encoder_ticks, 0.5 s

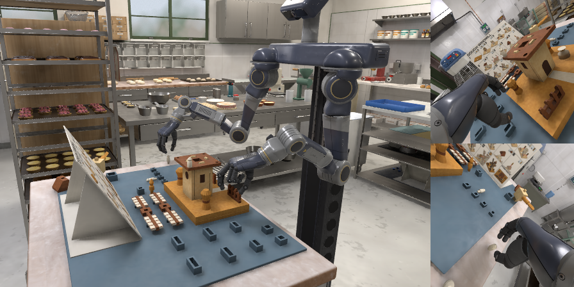R joints 66 27 -26 87 41 -87 -48, 451 -443 972, 1 0 -100, 96 26 1, 28, tips 14 25 124, 24 69 125, 6 69 125, -10 40 66, -22 39 59. L joints -40 -1 50 119 31 -71 -32, 459 168 1023, 28 -13 -95, -86 40 -31, 48, tips 14 -15 124, 24 -78 125, 6 -78 125, -10 -40 66, -21 -39 60. Torso joints 706. Base. Camera 954 981 1448, -45 -85 -28, -88 47 1
2796,2359,1747,3038,2520,1063,1504,28,14,25,124,24,69,125,6,69,125,-10,40,66,-22,39,59,1594,2034,2621,3398,2397,1242,1682,48,14,-15,124,24,-78,125,6,-78,125,-10,-40,66,-21,-39,60,706,0,0,2048

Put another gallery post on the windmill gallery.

2793,2323,1744,2994,2503,1124,1460,38,15,20,125,23,73,125,6,73,125,-10,40,66,-21,39,60,1594,2034,2621,3398,2397,1242,1682,47,15,-15,124,24,-78,125,6,-78,125,-10,-40,66,-21,-39,59,706,0,0,2048
